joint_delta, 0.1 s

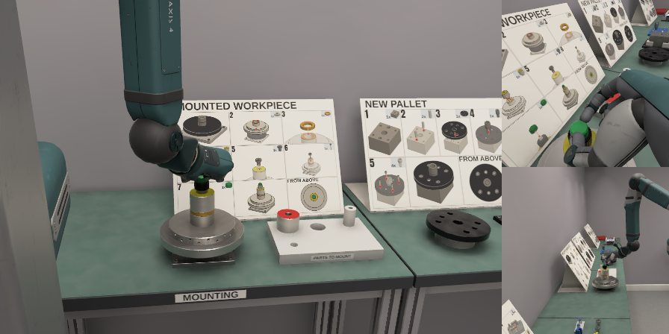R joints 42 49 132 -56 59, 458 -304 162, 69 7 -72, 9 -100 -1, 9, tips 19 28 110, 20 59 111, 6 45 63. Torso joints 827. Camera -328 -173 483, 90 -26 -35, -27 -96 3

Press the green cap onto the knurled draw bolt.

R500497501502499512t498490498i498513498m500499503
